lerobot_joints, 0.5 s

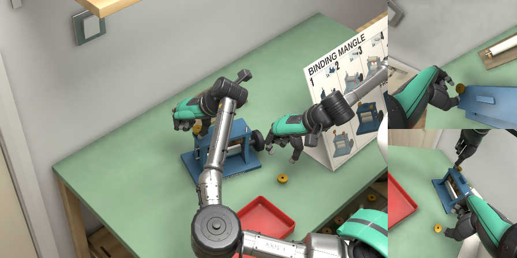R joints 115 32 -87 124 -114 83 -103, 454 23 922, 0 0 -100, 96 29 0, 26, tips 15 18 125, 16 75 126, 6 44 74, -10 40 66, -21 39 59. L joints 108 41 -77 95 59 -88 63, 639 157 960, 2 0 -100, -98 -21 -2, 18, tips 15 -24 125, 15 -70 125, 6 -44 74, -10 -40 66, -22 -39 59. Torso joints 146. Base. Camera -108 850 1967, 52 -49 -70, -68 -74 1
{"right_j1.pos": 114.7, "right_j2.pos": 32.1, "right_j3.pos": -86.6, "right_j4.pos": 123.9, "right_j5.pos": -114.3, "right_j6.pos": 83.0, "right_j7.pos": -103.2, "right_grip.pos": 27, "right_thumb_x.pos": 14.9, "right_thumb_y.pos": 18.4, "right_thumb_z.pos": 124.6, "right_index_x.pos": 15.6, "right_index_y.pos": 75.3, "right_index_z.pos": 125.8, "right_middle_x.pos": 6.0, "right_middle_y.pos": 43.8, "right_middle_z.pos": 74.0, "right_ring_x.pos": -9.6, "right_ring_y.pos": 39.9, "right_ring_z.pos": 66.0, "right_little_x.pos": -21.4, "right_little_y.pos": 39.3, "right_little_z.pos": 59.4, "left_j1.pos": 107.5, "left_j2.pos": 40.9, "left_j3.pos": -76.8, "left_j4.pos": 94.9, "left_j5.pos": 58.8, "left_j6.pos": -88.1, "left_j7.pos": 63.0, "left_grip.pos": 19, "left_thumb_x.pos": 15.1, "left_thumb_y.pos": -23.8, "left_thumb_z.pos": 124.5, "left_index_x.pos": 15.0, "left_index_y.pos": -70.1, "left_index_z.pos": 125.3, "left_middle_x.pos": 6.2, "left_middle_y.pos": -43.6, "left_middle_z.pos": 74.0, "left_ring_x.pos": -9.9, "left_ring_y.pos": -40.2, "left_ring_z.pos": 66.2, "left_little_x.pos": -21.7, "left_little_y.pos": -39.4, "left_little_z.pos": 59.0, "t1.pos": 145.5, "forward.pos": 0.0, "left.pos": 0.0, "turn_left.pos": 0.0}

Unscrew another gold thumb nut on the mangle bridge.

{"right_j1.pos": 114.7, "right_j2.pos": 32.1, "right_j3.pos": -86.6, "right_j4.pos": 123.9, "right_j5.pos": -114.3, "right_j6.pos": 83.0, "right_j7.pos": -103.2, "right_grip.pos": 27, "right_thumb_x.pos": 15.0, "right_thumb_y.pos": 18.8, "right_thumb_z.pos": 124.6, "right_index_x.pos": 15.6, "right_index_y.pos": 75.2, "right_index_z.pos": 125.8, "right_middle_x.pos": 6.0, "right_middle_y.pos": 43.9, "right_middle_z.pos": 73.6, "right_ring_x.pos": -9.6, "right_ring_y.pos": 40.2, "right_ring_z.pos": 65.3, "right_little_x.pos": -21.0, "right_little_y.pos": 39.3, "right_little_z.pos": 59.2, "left_j1.pos": 107.4, "left_j2.pos": 40.3, "left_j3.pos": -76.7, "left_j4.pos": 95.3, "left_j5.pos": 58.7, "left_j6.pos": -88.4, "left_j7.pos": 63.5, "left_grip.pos": 18, "left_thumb_x.pos": 15.2, "left_thumb_y.pos": -24.4, "left_thumb_z.pos": 124.7, "left_index_x.pos": 15.7, "left_index_y.pos": -69.1, "left_index_z.pos": 125.3, "left_middle_x.pos": 6.2, "left_middle_y.pos": -43.7, "left_middle_z.pos": 74.7, "left_ring_x.pos": -9.9, "left_ring_y.pos": -40.2, "left_ring_z.pos": 66.3, "left_little_x.pos": -21.3, "left_little_y.pos": -39.4, "left_little_z.pos": 58.5, "t1.pos": 145.5, "forward.pos": 0.1, "left.pos": 0.0, "turn_left.pos": 0.0}
